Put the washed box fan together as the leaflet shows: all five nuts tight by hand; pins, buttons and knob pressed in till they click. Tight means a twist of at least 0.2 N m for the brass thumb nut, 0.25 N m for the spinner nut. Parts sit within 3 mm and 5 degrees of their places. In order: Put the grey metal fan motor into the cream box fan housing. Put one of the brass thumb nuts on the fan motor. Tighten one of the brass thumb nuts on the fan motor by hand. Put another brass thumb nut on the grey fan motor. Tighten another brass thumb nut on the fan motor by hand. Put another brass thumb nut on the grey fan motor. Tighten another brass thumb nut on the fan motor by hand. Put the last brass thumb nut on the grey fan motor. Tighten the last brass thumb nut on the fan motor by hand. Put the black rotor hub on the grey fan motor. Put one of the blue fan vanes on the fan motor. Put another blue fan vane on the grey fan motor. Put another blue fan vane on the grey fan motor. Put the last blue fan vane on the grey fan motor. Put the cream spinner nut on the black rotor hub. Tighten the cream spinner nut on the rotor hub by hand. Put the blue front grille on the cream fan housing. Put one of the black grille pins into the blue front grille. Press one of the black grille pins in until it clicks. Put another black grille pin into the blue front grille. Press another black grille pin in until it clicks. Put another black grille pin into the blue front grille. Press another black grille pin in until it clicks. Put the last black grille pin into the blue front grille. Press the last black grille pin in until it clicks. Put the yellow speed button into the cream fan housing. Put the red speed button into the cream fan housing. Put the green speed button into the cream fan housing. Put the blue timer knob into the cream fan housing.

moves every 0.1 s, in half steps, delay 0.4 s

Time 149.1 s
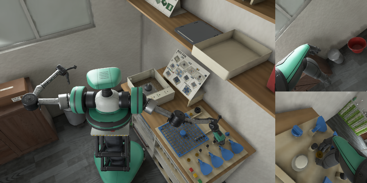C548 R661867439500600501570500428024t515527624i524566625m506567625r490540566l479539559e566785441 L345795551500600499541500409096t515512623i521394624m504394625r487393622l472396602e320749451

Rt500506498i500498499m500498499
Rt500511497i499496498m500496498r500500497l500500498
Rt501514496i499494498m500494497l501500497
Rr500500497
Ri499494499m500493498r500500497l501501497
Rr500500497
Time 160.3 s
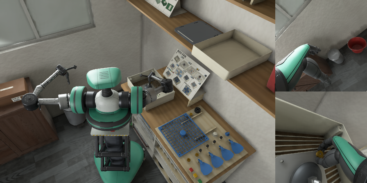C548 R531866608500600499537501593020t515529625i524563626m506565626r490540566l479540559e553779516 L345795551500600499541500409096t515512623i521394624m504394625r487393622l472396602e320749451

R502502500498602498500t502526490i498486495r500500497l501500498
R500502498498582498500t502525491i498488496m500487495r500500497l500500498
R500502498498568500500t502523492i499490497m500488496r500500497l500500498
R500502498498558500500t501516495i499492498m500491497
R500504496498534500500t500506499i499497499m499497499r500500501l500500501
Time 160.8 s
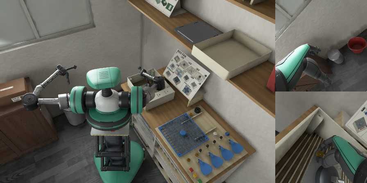C548 R532866609500600500596500527017t515530624i523561625m506563625r490540562l479540556e533785529 L345795552500600499541500409096t515512623i521394624m504394625r487393622l472396602e320749451

R500504496500508500500t500499500i499500500m499500500
R500502498500488500500t500499500i499501500m499501500
R500502498500478500500t500499499i500501499m500502499
R500500500500476500500t499498499i500502499m500502499
R500500500500476500500t499495500i500505500m500505500r500500501l501500501
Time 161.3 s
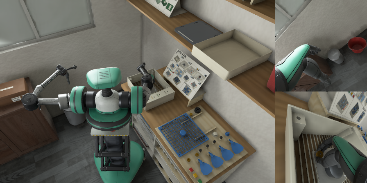C548 R532865609500600500597500478019t516529625i524562625m506564626r491540560l479540554e516788535 L345795552500600499541500409096t515512623i521394624m504394625r487393622l472396602e320749451

R498498500500474500500i500506500r500500502l500500502e537488491
R500498500500474500500t499498500r500501503l500499502
R500498502502476500500r499501503l500499502
R500498502502478500500t500501500r500500502l500500502
R500500500500478500500r500500502l500500502
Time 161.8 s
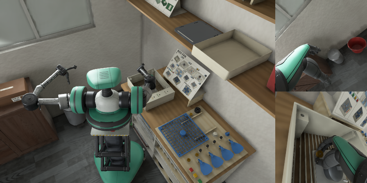C548 R532866609501600499600499499030t515523624i524568625m506569625r491540562l479540556e526787532 L345795552500600499541500409096t515512623i521394624m504394625r487393622l472396602e320749451

R500500500500460500500
R502498500500426500500e570478463
R502496500500400500500
R500498498500390502500
R500500496500388502500e568476445
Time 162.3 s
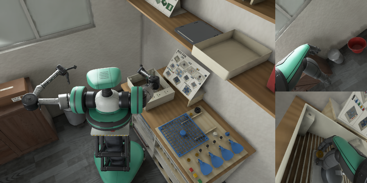C548 R531866609501600500597499525031t515524624i524570625m506570625r490540566l479539559e534785529 L345795552500600499541500409096t515512623i521394624m504394625r487393622l472396602e320749451

R500498498502388502500t500506499i499498500m500497499r500500499
R500496500502410502500t500502500i500500501m501498500r499500500e533476472
R502498500502454502500t500504500i500495500m501495500
Rt500503500m500496500r500500501
R500498502500502500500t500504500i500494500m500495500
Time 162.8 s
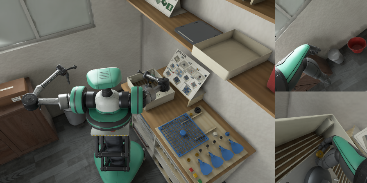C548 R531866608501600499533501594029t515525624i524570625m506569625r490540566l479539559e553778516 L345794551500600499541500409096t515512623i521394624m504394625r487393622l472396602e320749451

R500500502500524500500t500499500i500496500m499500500
R500500500500562500500t500501500i499500500m500499500
R500500500500594500500t501514496i499496498m500494497r500500498l500500499e464514535
R500500502500608500500t502525492i498490497m500487495r500500497l501500497
R500500502500612500500t503529488i498486495m499484493r500500497
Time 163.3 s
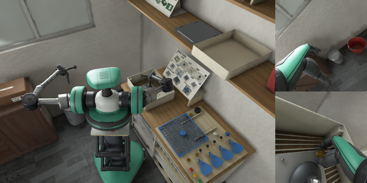C548 R532866608501600499516501599021t515528625i524564625m507565626r490540566l478539559e554777515 L345795552500600499541500409096t515512623i521394624m504394625r487393622l472396602e320749451

R500500500500614498500r500500497l501501497e412524559
R502502500498606498500t504530488i498487496m499485494r500500497
R502502500498588500500r500500497l501501498
R502502498498572500500t504529488r500500497l500500498
R502504498498564498500t503525491i499489496m500487495l500500498
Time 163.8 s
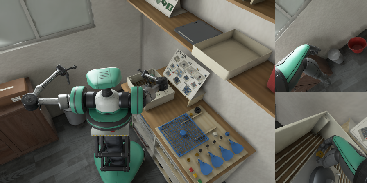C548 R531866609500600501591500541017t515531624i523562625m506564625r490540563l479539556e539782527 L345795551500600499541500409096t515512623i521394624m504394625r487393622l472396602e320749451

R500504498498540498500t501511497i499495498m500495498r500501500l500500501
R500502498498512500500t500499500i500501500m500501500r500500502
R500502500500476500500i499501500m500501500
R502500500500446500500t500498500i499501500m500501500e588480477
R502500498500432500500t500498500i499502500m500502500
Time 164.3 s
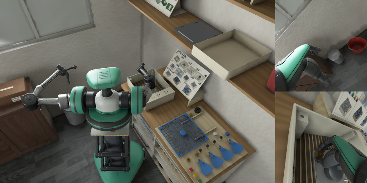C548 R532865609501600500598499480017t515531624i524562625m506564625r490540559l479540553e516788535 L345795551500600499541500409096t515512623i521394624m504394625r487393622l472396602e320749451

R500500498500420500500t500496500i500504500m500504500
R500498500502402502500t499496500i500504500r500500502l500500502
R500496498500390502500i501503500e594468444
R500498496500388500500t500501500i500501500m500499500r500500504l500499504
R498498498500388500500t500505499i500499500m500498499
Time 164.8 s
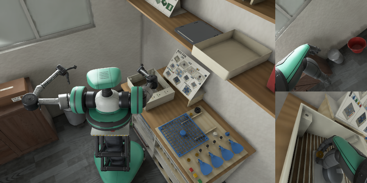C548 R532866609501600499599499517024t515526624i523565625m506567625r491540561l479540555e534784529 L345795552500600499541500409096t515512623i521394624m504394625r487393622l472396602e320749451

R498498498500386502500t501510499i500497500m500496499r499501500l501500500e549476456
R500496500502416502500t500504500i500496500m500495500r500500501l500500501
R502496502504462502500t500502501i500496501r500500501
Rt499497500i500496500m500502500
R500500500500502502500t500502500i500499500m500499500
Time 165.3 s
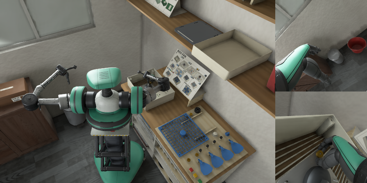C548 R531866608501600498530501595023t515529624i523567625m506567625r490540565l479539559e553777516 L345794551500600499541500409096t515512623i521394624m504394625r487393622l472396602e320749451

R500500498500530502500t501514496i499495498m500493498r500500498l501500498e493498509
R500500500500570500500t502523493i499490497m500488496r500500497
R500500502500598500500t501514496i499493498m500492497r500500497l501500497
R500500502500610500500t502516495i498492497m500491496r500500497l501500497e442520549
R500500502498612498500t502520493i498491497m500491496r500500497
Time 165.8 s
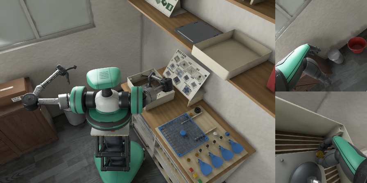C548 R532866608500600500517500599021t516528624i524564626m506565625r490540566l478539560e554776516 L345795552500600499541500409096t515512623i521394624m504394625r487393622l472396602e320749451

R500500502498612498500t503523491i498489496m500489495r500500497l500500498
R500500500498592500500t504526490i498489496m500488495r500500497l500500498
R500500498498556500500t505529488i498488495m499487494l500500498
R500500498500532498500i498487495r500501497l500501498
R500500500500522498500l500501498
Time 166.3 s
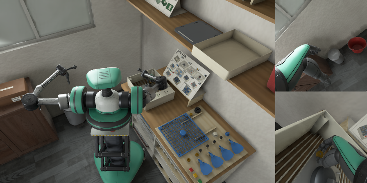C548 R532866609500600500589500546018t514530624i524562625m506563625r491540561l479539555e538782527 L345795551500600499541500409096t515512623i521394624m504394625r487393622l472396602e320749451

R502500500498520500500t504527489
R502500500498520500500r499501499l500501499
R502500500500522500500
R502500498500522500500
R502500498500520500500r500502499l500501499
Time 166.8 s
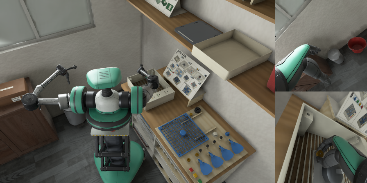C548 R531866609500600500600500503016t515531624i524562625m505563624r491541557l479540552e527786532 L345795551500600499541500409096t515512623i521394624m504394625r487393622l472396602e320749451

R502502500500520500500
R500502500500520500500t503523492i497489497m500490496
Rt501510498i499496499m500496499r500499500
R500502498500500500500t500499500i501500500m500501500l500499501
R502500500500474500500i501501500e551486492
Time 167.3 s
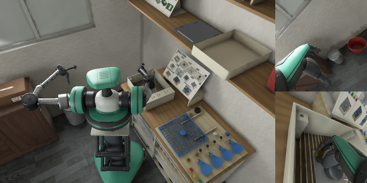C548 R532866609500600500599500483016t515531624i524562625m505563624r490543556l478542551e518787534 L345795552500600499541500409096t515512623i521394624m504394625r487393622l472396602e320749451

R502500500500448500500t500499500i500501500m500502500
R502498500500432500500t500498500i499502500m500502500
R500498500500418500500t499496500i500504500m500504500r500500501
R498498498502402500500t499496499i500504500m501503500r500499504l501499504e595468454
R498498498502392502500t499497499m501503500l501499503
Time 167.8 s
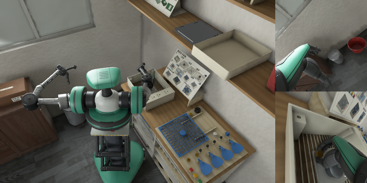C548 R532866609501600500600499490021t516528624i525564625m505564625r490542556l478541551e525786533 L345795552500600499541499409096t515512623i521394624m504394625r487393622l472396602e320749451

R498498498500388502500t499499500i499502500r500499506l501499506
R500496498500386500500t500500501e566476446
R498498496500386502500r500500504l500500504
R498498498502414502500r500500502l500500502e529476474
R500498500504460502500r500500502
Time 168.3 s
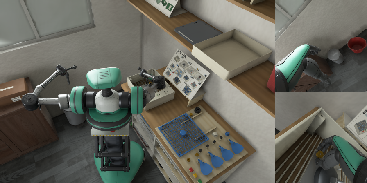C548 R532866609501600499566500575031t515523624i524569625m506569625r490541561l479539555e547779521 L345795552500600499541500409096t515512623i521394624m504394625r487393622l472396602e320749451

hold
R498498498500498502500m501500501
hold
R500498500
Rt500501500m500499500
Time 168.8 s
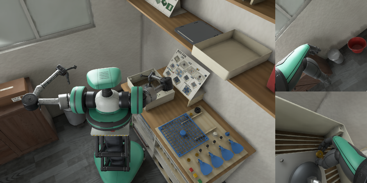C548 R532866609501600500513500599030t515524625i524570625m506569625r490540566l479539560e554775516 L345795552500600499541500409096t515512623i521394624m504394625r487393622l472396602e320749451

R500500500t500505500i500496501m500494500
R500500500500502500500
Rt500505500i500495500m500494500
R500500500500504500500t500505500i500494500m500499500
R500502498500530500500t500507498i499495499m499495498
R500502498498570500500t501519494i499491497m499490496r500500497l500500498
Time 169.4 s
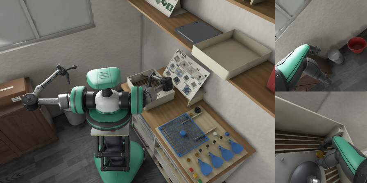C548 R532866608500600500513500599025t515527625i524568626m507566626r490540566l479539560e554775516 L345795552500600499541500409096t515512623i521394624m504394625r487393622l472396602e320749451

R500502500498598500500t502519493m499489495l501500497e458516539
R500500502500610498500t503519493i498490496m500488495r500500497
R500500500500612498500t503522492i498489496m500488495r500500497l501501497
R500500500498614500500t504526490i498488496m500487494r500500497e410528557
R500502500498602500500t504528489i498487496m499486494r500500497l500500498
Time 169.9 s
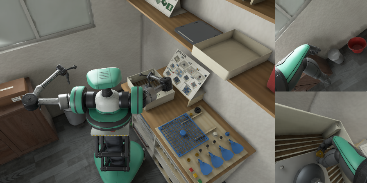C548 R531866608500600499546501589018t515531624i524563626m506564626r490540564l478539558e550777519 L345795551500600499541500409096t515512623i521394624m504394625r487393622l472396602e320749451

R500502500498584498500r500500497l500500498
R502502500498570498500t505527489l500500498
R502502498498560500500t504520493i498491497m500490496
R500502498500534500500t501507498i499497499m500497499r500500501l500500501
R500502498500504500500t500499500i500501500m500501500
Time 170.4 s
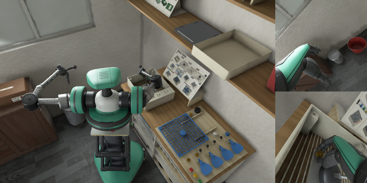C548 R532866609500600500600500506016t514531624i525562625m506563625r490540559l479540554e528784532 L345795551500600499541500409096t515512623i521394624m504394625r487393622l472396602e320749451

R502502500500470500500t499499500i500501500m500501500
R502500500500444500500t499498500i500501500m500502500e582476480
R502500500500430500500t500498500i500502500m500502500
R500498498500416500500t500496500i500505500m500505500r500500501l500500501
R500498498502400500500t500496500i499505500m501504500r500500502l501499502
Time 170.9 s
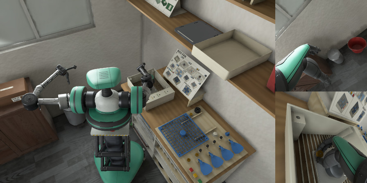C548 R532866609500600500599500487020t514529624i525564625m505564625r491540559l479540554e521786534 L345795552500600499541499409096t515512623i521394624m504394625r487393622l472396602e320749451

R500496498502390500500l501498503e590468445
R500498498500388502500t501501500i499500500m501499500r500500506l500499505
R500498498500388502500t501506500i499497500m500498500r499500504l500500503
R500498498500390502500t501501500i500499500m500499500r499500503l500501502e544474462
R500496500502424500500t500504500i500495500m500495500r500500501
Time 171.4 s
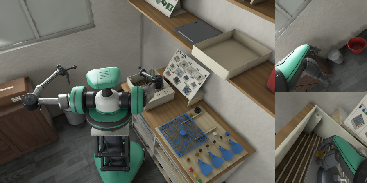C548 R532866609501600500583499555030t514524624i524569625m506569625r491540561l479539556e544779524 L345795552500600499541499409096t515512623i521394624m504394625r487393622l472396602e320749451

Rt500503500i500499500m500495500
Ri500501500m500495500
R500500500500504502500t500501500i500498500m500498499
R500500500500538502500t501513496i499492498m500493497r500500498l500500498
R500500500500578500500t502521493i498488497m499489495r500500497e475510525
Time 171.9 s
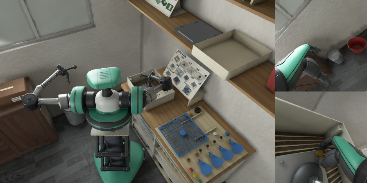C548 R532866608501600499514500599022t515529624i524566625m506566626r490540566l479539560e554774516 L345795552500600499541500409096t515512623i521394624m504394625r487393622l472396602e320749451

R500500500500602500500t502518494i498490497m499490496r500500497l501500497
R500500502500610500500t503520494i498489497m499490496r500500497
R500500502500614498500t503523492i498488496m500489496r500500497l501501498e422524554
R500500500498612498500t503526490i498487496m500488495r500500497l500500498
R500500500498598498500t504528488i498486495m500488494r500500497l500500498
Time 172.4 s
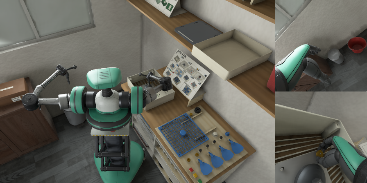C548 R532866608500600500557500582018t515531624i524564625m506563625r490540563l479539557e549777520 L345795551500600499541500409096t515512623i521394624m504394625r487393622l472396602e320749451

R500502500498580500500l500500498
R502502500498570500500r500501498l500501498
R502502498498556498500t502518494i499491497m500492497l500500499
R500502498500530498500t501505499i500498500m500498500r500500501l500500501
R500502498500498500500t500499500i500501500m500501500
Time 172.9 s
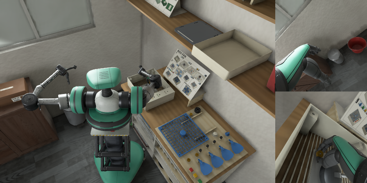C548 R531866609500600500599500510017t515531624i524563625m506563625r491540559l479540554e528784532 L345795552500600499541500409096t515512623i521394624m504394625r487393622l472396602e320749451

R502500500500464500500t500499500i499501500m500501500e563480488
R502500500500440500500t500499500i499502500m500502500
R502500500500428500500t500498500i500502500m500503500
R500498500502412500500t500497500i500504500m500504500
R500498498502398500500e593466450
